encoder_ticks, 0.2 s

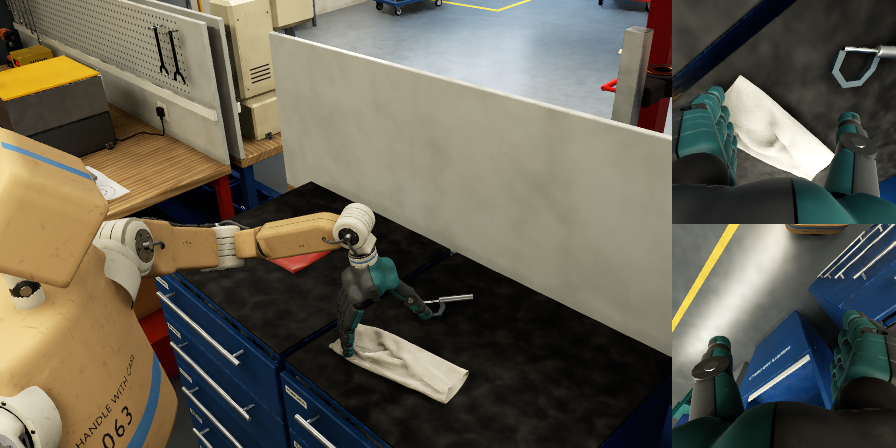R joints 57 16 62 19 -117 -81, 660 -242 102, 0 0 -100, 0 100 0, 156, tips 0 -96 181, 43 93 184, 14 93 184, -14 93 184, -43 93 184. L joints 11 56 106 -126 99 28, 474 475 45, 19 4 -98, 96 21 19, 156, tips 0 96 180, 43 -93 184, 14 -93 184, -14 -93 184, -43 -93 184. Torso joints 668. Camera 522 -673 1001, -10 85 -52, 99 7 -7
2692,2233,2752,2261,720,1132,156,0,-96,181,43,93,184,14,93,184,-14,93,184,-43,93,184,2179,2680,3253,614,3179,2369,156,0,96,180,43,-93,184,14,-93,184,-14,-93,184,-43,-93,184,668

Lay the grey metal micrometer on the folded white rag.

2692,2234,2753,2261,720,1132,156,0,-96,181,43,93,184,14,93,184,-14,93,184,-43,93,184,2189,2709,3267,646,3187,2388,156,0,96,180,43,-93,184,14,-93,184,-14,-93,184,-43,-94,184,668
